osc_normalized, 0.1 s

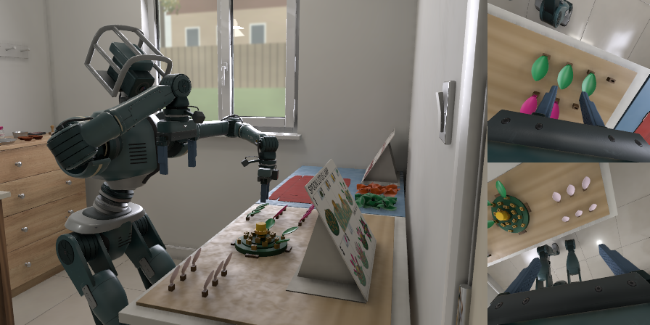R 377 -178 295, 0 0 -100, 0 -100 0, 110. L 366 365 82, -6 -2 -100, -27 96 0, 43. Base. Camera 1065 -1068 496, -48 86 -17, 88 48 0

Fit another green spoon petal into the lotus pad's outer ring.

[0.000, 0.000, 0.000, 0.000, 0.000, 0.000, -1.00, -0.035, 0.060, -0.017, 0.001, 0.001, -0.047, 0.22, 0.000, 0.000, 0.000]
